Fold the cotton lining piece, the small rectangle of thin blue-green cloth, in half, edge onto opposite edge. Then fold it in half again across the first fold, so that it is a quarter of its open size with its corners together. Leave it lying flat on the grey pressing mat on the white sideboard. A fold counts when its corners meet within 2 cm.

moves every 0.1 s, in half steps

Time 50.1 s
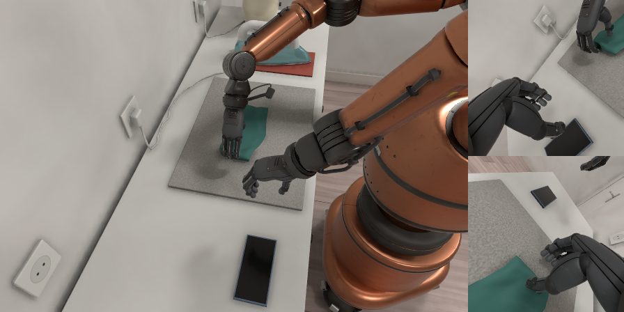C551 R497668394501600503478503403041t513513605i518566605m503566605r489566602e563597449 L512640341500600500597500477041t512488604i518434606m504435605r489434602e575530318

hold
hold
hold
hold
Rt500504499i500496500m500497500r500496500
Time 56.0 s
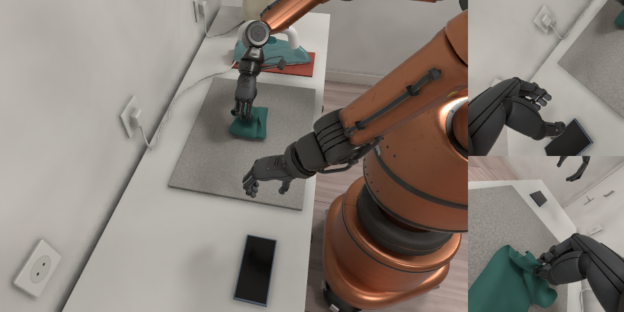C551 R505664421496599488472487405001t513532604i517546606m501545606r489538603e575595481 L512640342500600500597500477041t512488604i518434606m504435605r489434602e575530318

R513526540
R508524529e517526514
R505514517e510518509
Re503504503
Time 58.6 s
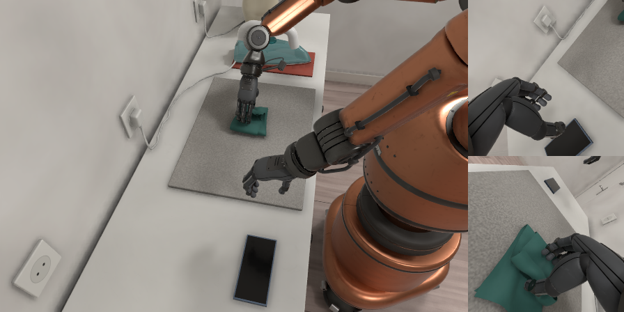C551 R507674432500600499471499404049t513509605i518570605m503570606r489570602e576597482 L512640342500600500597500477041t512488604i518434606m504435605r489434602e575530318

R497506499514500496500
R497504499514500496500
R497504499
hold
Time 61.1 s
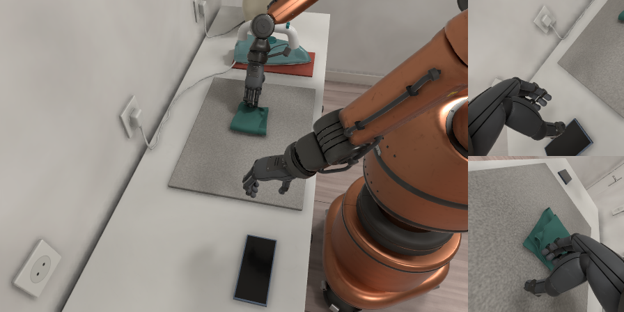C551 R514675452502600508471508405049t513509605i518570606m503570606r489570602e582594490 L512640342500600500597500477041t512488604i518434606m504435605r489434602e575530318

R522500521
R522500521
R520498522
R515488520
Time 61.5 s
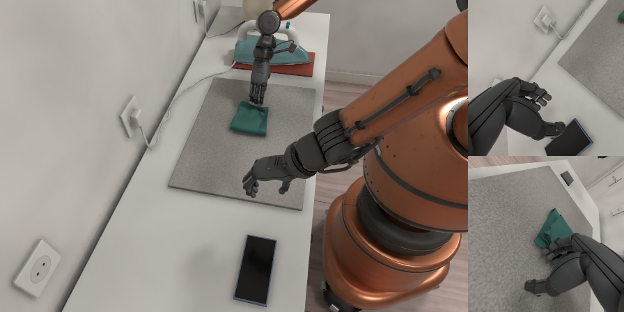C551 R518675456502600508471508405049t513509605i518570606m503570606r489570602e586592494 L512640342500600500597500477041t512488604i518434606m504435605r489434602e575530318

R510478518
R506468513e511480510
R503462507e511478510
R502474504e507486506
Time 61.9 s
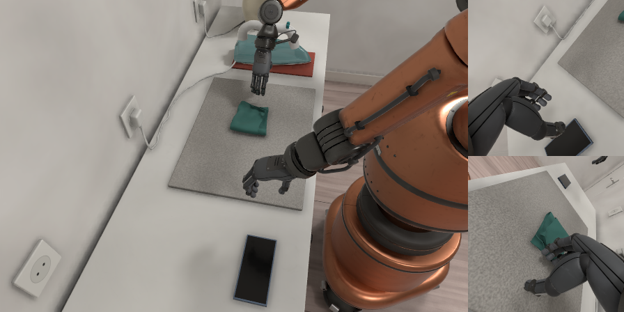C551 R519668459502600508471508405049t513509605i518570606m503570606r489570602e589588496 L512640342500600500597500477041t512488604i518434606m504435605r489434602e575530318

R502490499502500499500e503496503
Re500498500
R500500500
R501500497
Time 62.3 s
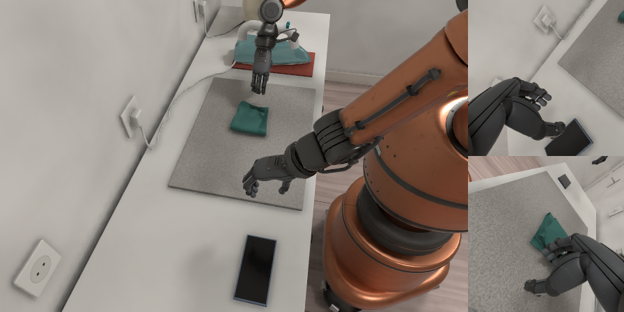C551 R519668459503600508471509405049t513509605i518570606m503570606r489570602e589587497 L512640342500600500597500477041t512488604i518434606m504435605r489434602e575530318

R498500479
R495500459
R493504440
R493510433
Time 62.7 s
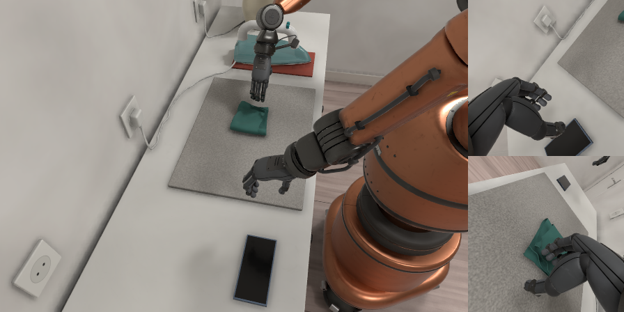C551 R518668449503600508471509405049t513509605i518570606m503570606r489570602e586587494 L512640342500600500597500477041t512488604i518434606m504435605r489434602e575530318

R498524444
R503534462
R507530491
R506518513
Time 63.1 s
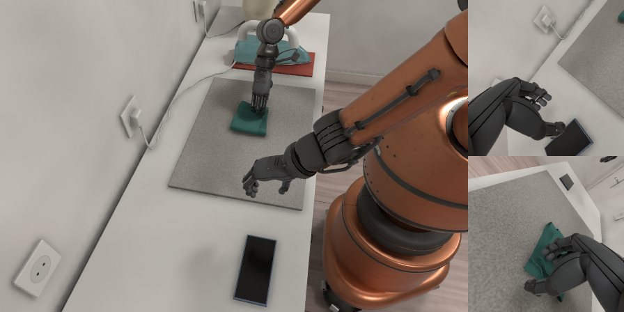C551 R519675443503600508471509405049t513509605i518570606m503570606r489570602e583589490 L512640342500600500597500477041t512488604i518434606m504435605r489434602e575530318

R504508514
R502502505
hold
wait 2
R500502500
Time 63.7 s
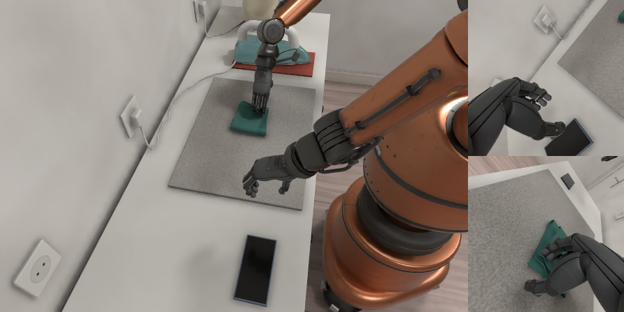C551 R519675445502600508471509405049t513509605i518570606m503570606r489570602e583590491 L512640342500600500597500477041t512488604i518434606m504435605r489434602e575530318

hold
R500502500
R500502500
hold
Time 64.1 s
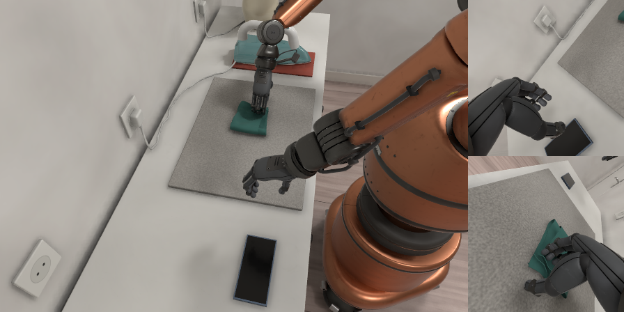C551 R519676445503600508471509405049t513509605i518570606m503570606r489570602e583591491 L512640342500600500597500477041t512488604i518434606m504435605r489434602e575530318

R501502502
R503502507i500499500
R505502511
R506502513
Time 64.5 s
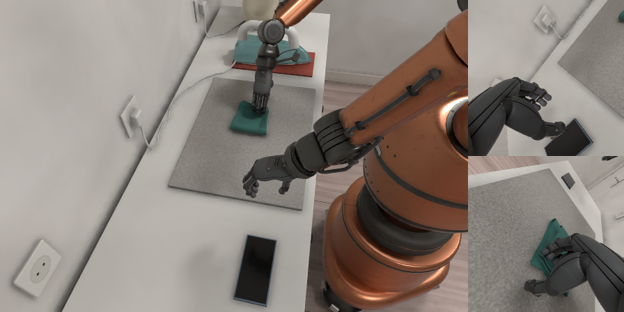C551 R519676446502600508471508405049t513509605i518570606m503571606r489570602e584591492 L512640342500600500597500477041t512488604i518434606m504435605r489434602e575530318

R504500514m500499500
R502500510500500500500
Rm500498499
hold
hold
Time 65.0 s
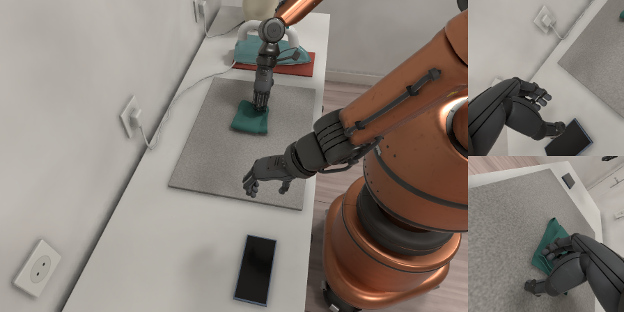C551 R520676447502600508471508405049t513509605i518570606m503570605r489570602e585591493 L512640342500600500597500477041t512488604i518434606m504435605r489434602e575530318

R500500504i500498499
R498500510
R496500511m500500501
R497500508
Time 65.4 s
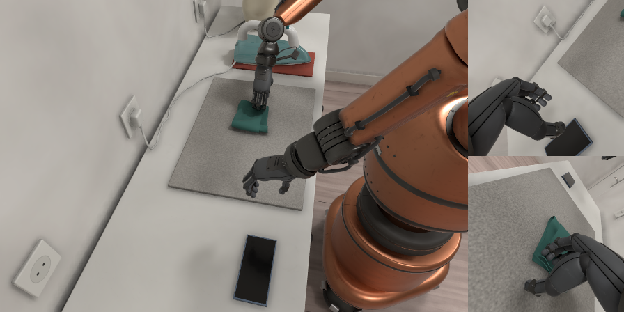C551 R519676449502600508471508405047t513509605i518568605m503569605r489570602e585591493 L512640342500600500597500477041t512488604i518434606m504435605r489434602e575530318

R500500504
Ri500500501
hold
Ri500500501
hold
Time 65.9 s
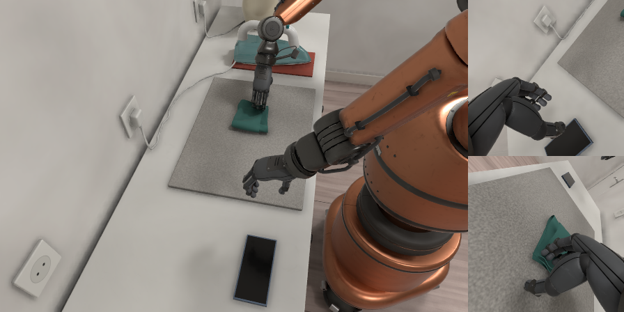C551 R519676450502600508471508405048t513509605i518568606m504570606r489570602e585592493 L512640342500600500597500477041t512488604i518434606m504435605r489434602e575530318

Ri500501500 L500502520500510500500
L497506549500522500500
L497510569497530499500
Rm500500499 L497512578497536499500
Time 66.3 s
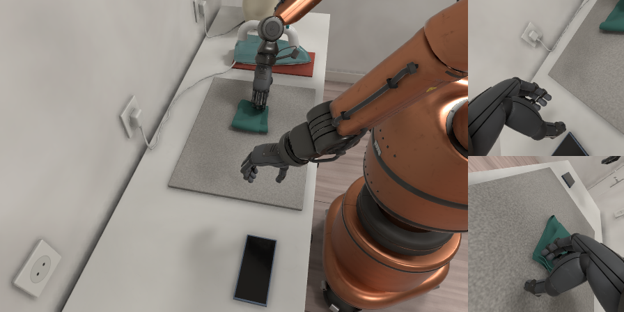C551 R519676450502600508471508405048t513509605i518569606m504570606r489570602e585592493 L511641350500600499593499463041t512488604i518434606m504435605r489434602e572532320

L498512581499538498500
Ri500501500 L496512580499538498500
Rm499499500 L496514580497536499500
L496516580498536501500
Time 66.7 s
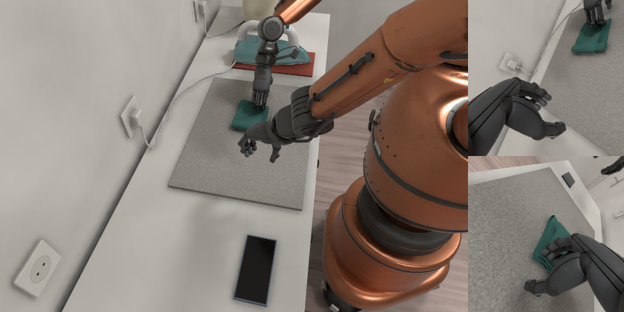C551 R519676450502600508471508405048t513509605i518569605m503570605r489570602e585592493 L511645371501600497577497436041t512488604i518434606m504435605r489434602e565536325

Rm500500501 L495518579500536500500
Ri500501500 L493518575499536498500
L495518574499538498500
L495520574499538498500
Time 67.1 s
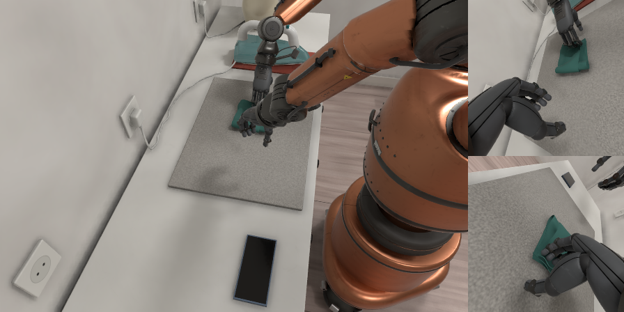C551 R519676450502600508471508405048t513509605i518569605m503569605r489570602e585592493 L509649387501600496555496417041t512488604i518434606m504435605r489434602e557543331

L494520570498536501500
L494522566498536501500
L495522563499536498500
Rm501500500 L494524561499536498500
